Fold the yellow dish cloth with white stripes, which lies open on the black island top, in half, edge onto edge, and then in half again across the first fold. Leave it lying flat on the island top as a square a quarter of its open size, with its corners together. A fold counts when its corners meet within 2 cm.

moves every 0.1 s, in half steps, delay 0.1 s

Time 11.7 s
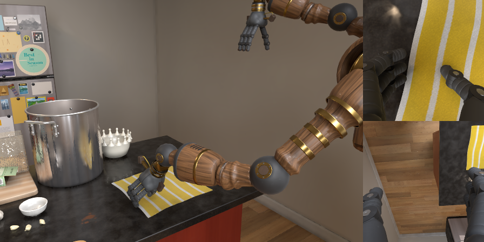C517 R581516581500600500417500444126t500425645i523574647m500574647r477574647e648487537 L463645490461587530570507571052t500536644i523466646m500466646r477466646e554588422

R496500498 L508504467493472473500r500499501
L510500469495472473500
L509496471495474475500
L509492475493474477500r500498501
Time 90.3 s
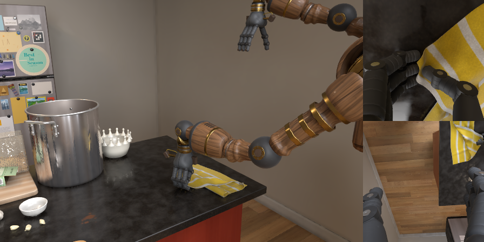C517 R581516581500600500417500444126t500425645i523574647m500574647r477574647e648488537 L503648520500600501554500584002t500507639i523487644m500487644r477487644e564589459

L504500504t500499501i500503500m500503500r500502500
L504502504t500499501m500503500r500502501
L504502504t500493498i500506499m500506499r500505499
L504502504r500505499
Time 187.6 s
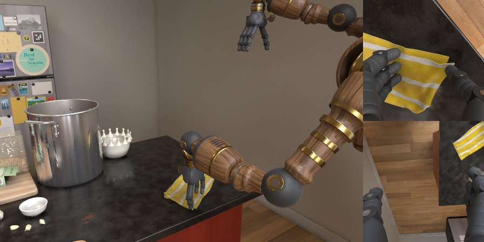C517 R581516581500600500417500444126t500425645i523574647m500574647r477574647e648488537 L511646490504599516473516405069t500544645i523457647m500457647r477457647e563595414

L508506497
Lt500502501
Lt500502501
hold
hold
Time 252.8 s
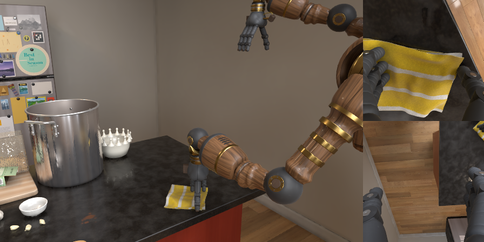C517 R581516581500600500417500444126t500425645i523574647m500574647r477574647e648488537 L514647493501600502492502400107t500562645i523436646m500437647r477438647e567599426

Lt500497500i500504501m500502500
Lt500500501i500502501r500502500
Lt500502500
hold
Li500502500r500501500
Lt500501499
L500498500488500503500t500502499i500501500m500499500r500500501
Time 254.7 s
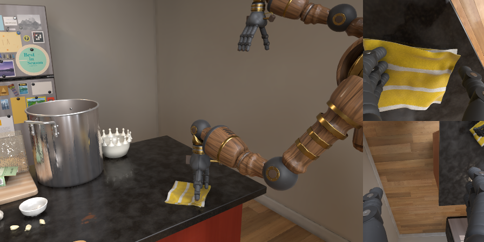C517 R581516581500600500417500444126t500425645i523574647m500574647r477574647e648488537 L516644502497598483482483403111t500566645i523437647m500436647r477436647e572600446

L504504519498508500500m500499500
L503504512m500499499
L501504506498502502500
L502504504
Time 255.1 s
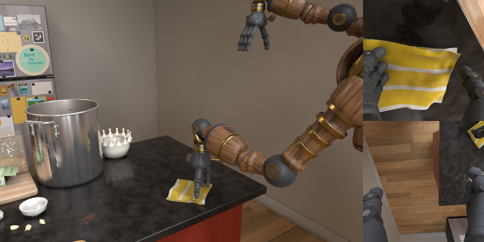C517 R581516581500600500417500444126t500425645i523574647m500574647r477574647e648488537 L516644504496598483478483404112t500566645i523436647m500436646r477436647e572600448

hold
hold
L500488500m500500501
L500476500498502500500t500499500m500502501
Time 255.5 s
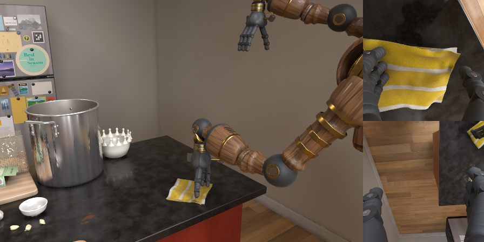C517 R581516581500600500417500444126t500425645i523574647m500574647r477574647e648488537 L517643505496598483478482404112t500566645i523436647m500435646r477436647e572600449

L492476503502508496500t500496501i500502500m500504501r500502500
L483484506507512493500t500497500i500503500r500503500
L479490506509514493500t500496500i500502500m500501500r500502500
L477490507509516493500t500490501i500505501m500504501r500505501
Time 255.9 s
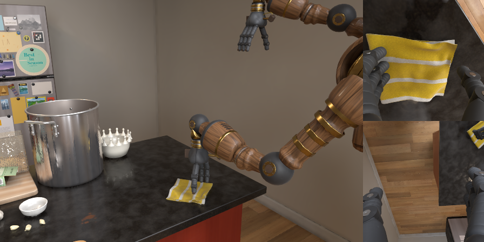C517 R581516581500600500417500444126t500425645i523574647m500574647r477574647e648488537 L514640506499599487469487406106t500562645i523438647m500439647r477438647e569597449

L469490510511522491500t500498500i500505500m500504500r500505500
L456486517517528492500t500499500
L452488518519530492500t500501499i500503499m500503499r500503499
L450492516517530494500t500495499i500504499m500503499r500504499
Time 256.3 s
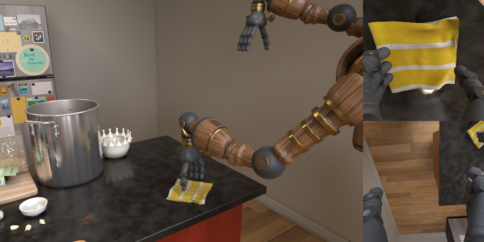C517 R581516581500600500417500444126t500425645i523574647m500574647r477574647e648488537 L505637509504600498451500413098t500559646i523443647m500443647r477443647e562591449

L452498516515530494500t500492499i500504500m500504500r500505500
L453502519515528494500t500494499i500505500m500505500r500506500
L464502514513524493500t500499500i500506500m500505500r500506500
L475502509513518495500t500499500m500505500r500505500
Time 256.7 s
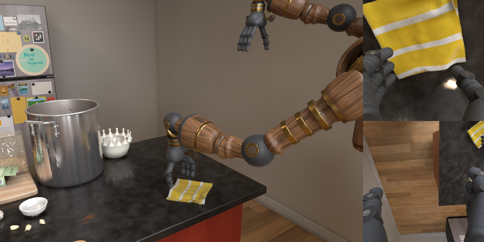C517 R580516581500600500417500444126t500425645i523574647m500574647r477574647e648488537 L495638513510599506434512426087t500553645i523449646m500448647r477450646e555583454

L479502508513514495500t500499500i500505500m500505500r500504500
L481502504511514495500t500497500m500504500
L490508503506508497500t500496500
L498514502504502496500t500496500
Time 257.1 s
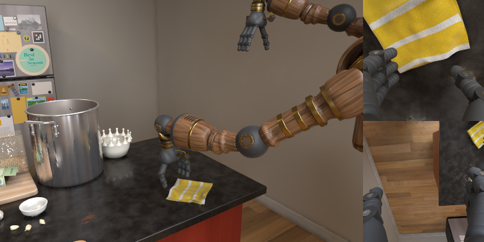C517 R581516581500600500417500444126t500425645i523574647m500574647r477574647e648488537 L491639515515598513428519434081t500552645i523453646m500453647r477453646e552578456

L502516500t500496500i500503500m500503500r500503500
L500514498502500498500t500498500i500500501m500501500r500500501
L500514498502500498500i500499500m500499500
L500514498502500498500i500499500m500499500r500499500
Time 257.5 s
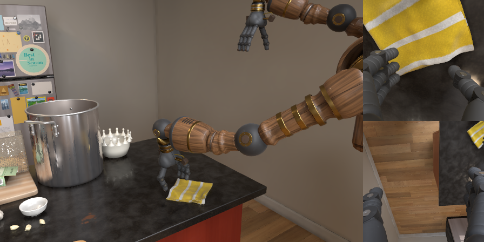C517 R581516581500600500417500444126t500425645i523574647m500574647r477574647e648488537 L492642514517598514428522434077t500549645i523454647m500454647r477453647e552578456

hold
L502502500
hold
hold
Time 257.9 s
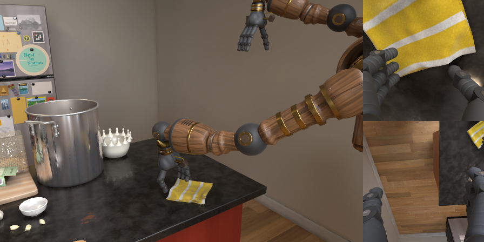C517 R581516581500600500417500444126t500425645i523574647m500574647r477574647e648488537 L492644515517597515428523434077t500549645i523453647m500454647r477453647e552578456

L500502500
L500504500
L502504500
hold
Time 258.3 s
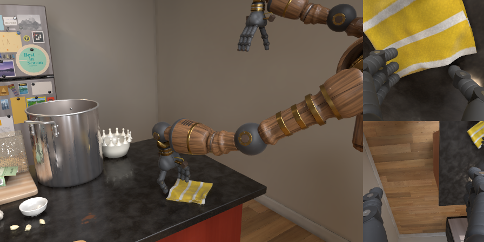C517 R581516581500600500417500444126t500425645i523574647m500574647r477574647e648488537 L492644515517597515428523434077t500549645i523453647m500454647r477453647e552578457

L504502498
L508500499
L508500499
L508500499
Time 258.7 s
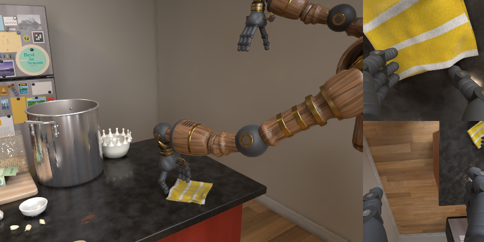C517 R581516581500600500417500444126t500425645i523574647m500574647r477574647e648488537 L493645515517597515428523434077t500549645i523453647m500454647r477453647e552579456

L506498499
L504496498
L504494498
L504494498
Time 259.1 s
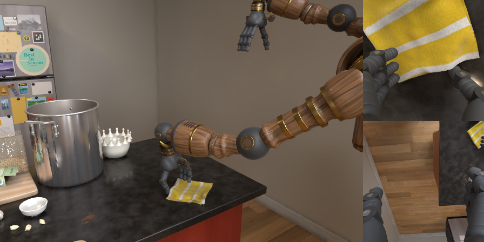C517 R581516581500600500417500444126t500425645i523574647m500574647r477574647e648488537 L494644514517597515428523434077t500549645i523453647m500454647r477453647e553580455

L506494499
L508496499
L510498499
L508498501
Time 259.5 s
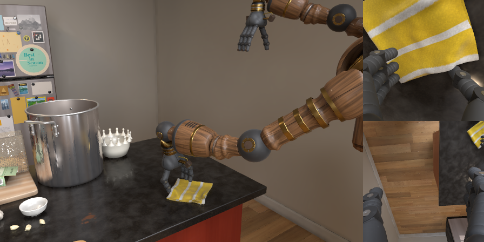C517 R581516581500600500417500444126t500425645i523574647m500574647r477574647e648488537 L496644514517597515428523434077t500549645i523453647m500454647r477453647e554582453

L504498500
hold
hold
L499500494
L495500489
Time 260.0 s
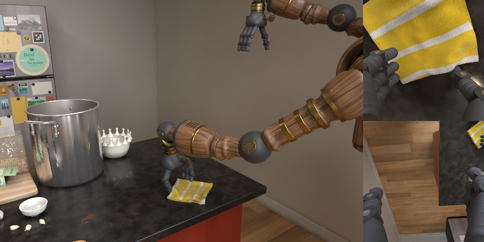C517 R581516581500600500417500444126t500425645i523574647m500574647r477574647e648488537 L496644514517597515428523434077t500549645i523453647m500454647r477453647e554582453

L491500489
L491498489
L495496491
L499496492
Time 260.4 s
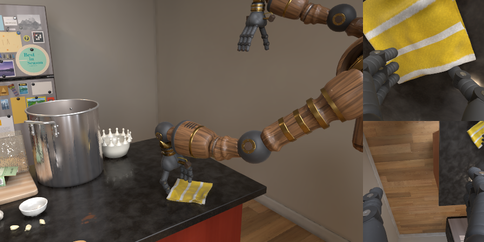C517 R581516581500600500417500444126t500425645i523574647m500574647r477574647e648488537 L494643512517597515428523434077t500549645i523453647m500454647r477453647e553582452

L501496494
L501494494
L502492496
L502492496
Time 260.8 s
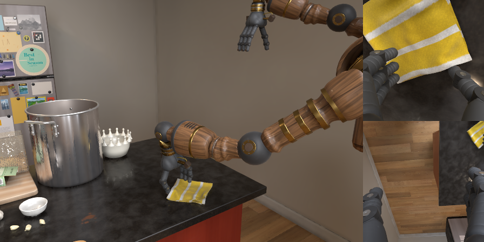C517 R581516581500600500417500444126t500425645i523574647m500574647r477574647e648488537 L494642511517597515428523434077t500549645i523453647m500454647r477453647e553583450

L502492498
L502492498
L502494498
hold
